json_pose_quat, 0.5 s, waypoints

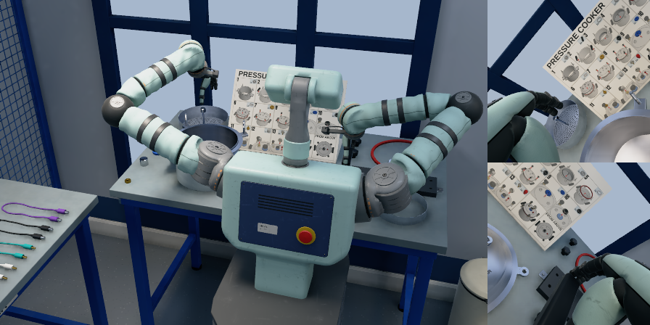R 408 -102 1030, 0 1 -100, 100 1 0, 81, tips 13 -14 101, 18 91 104, 3 90 105. L 463 372 1145, 0 1 -100, -100 0 0, 81, tips 13 22 97, 17 -100 97, 3 -101 99. Base. Camera -1128 -235 1924, 82 25 -52, 29 -96 -1
{"right": {"position": [0.408, -0.102, 1.030], "rotation": [0.003, -0.704, -0.710, -0.004], "gripper": 0.081, "thumb": [0.013, -0.014, 0.101], "index": [0.018, 0.091, 0.104], "middle": [0.003, 0.090, 0.105]}, "left": {"position": [0.463, 0.372, 1.145], "rotation": [0.003, -0.706, 0.708, 0.003], "gripper": 0.081, "thumb": [0.013, 0.022, 0.097], "index": [0.017, -0.100, 0.097], "middle": [0.003, -0.101, 0.099]}, "base": [0.000, 0.000, 0.000]}

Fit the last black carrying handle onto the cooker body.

{"right": {"position": [0.409, -0.097, 1.030], "rotation": [0.000, -0.704, -0.710, 0.000], "gripper": 0.077, "thumb": [0.011, -0.006, 0.103], "index": [0.018, 0.078, 0.108], "middle": [0.003, 0.085, 0.105]}, "left": {"position": [0.464, 0.378, 1.143], "rotation": [0.001, -0.707, 0.708, 0.001], "thumb": [0.013, 0.022, 0.096], "index": [0.017, -0.101, 0.097]}, "base": [0.013, 0.123, 0.002]}
